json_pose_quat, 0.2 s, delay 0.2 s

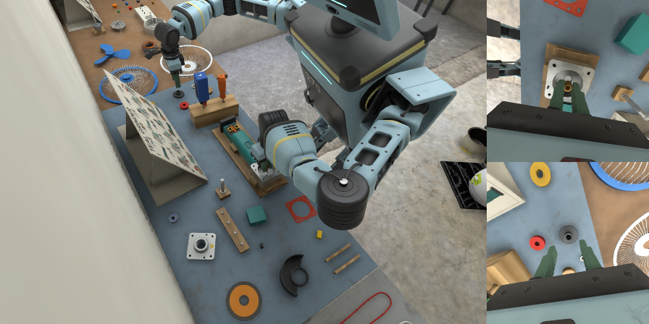R 516 -436 77, 0 0 -100, 0 -100 0, 44. L 351 110 77, 0 0 -100, 99 16 0, 15. Base. Camera 660 586 861, -25 -54 -81, -92 39 3
{"right": {"position": [0.516, -0.436, 0.077], "rotation": [0.001, -1.000, 0.000, 0.001], "gripper": 0.044}, "left": {"position": [0.351, 0.110, 0.077], "rotation": [0.002, -0.649, -0.760, -0.001], "gripper": 0.015}, "base": [0.000, 0.000, 0.000]}

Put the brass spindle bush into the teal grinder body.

{"right": {"rotation": [0.001, -1.000, 0.000, 0.000], "gripper": 0.054}, "left": {"position": [0.351, 0.111, 0.070], "gripper": 0.000}}
